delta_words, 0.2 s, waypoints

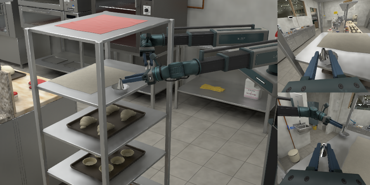R 48 572 1806, 5 27 -96, -100 0 -5, 20. L -61 571 1564, -93 27 25, 26 0 97, 32. Camera 1954, 0 38 93, 100 1 0

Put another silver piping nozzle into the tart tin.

R left 47 up 4 near 31 tipnear 1 cw 1 close 10 L right 43 up 14 away 1 tipaway 1 cw 2 tipleft 3
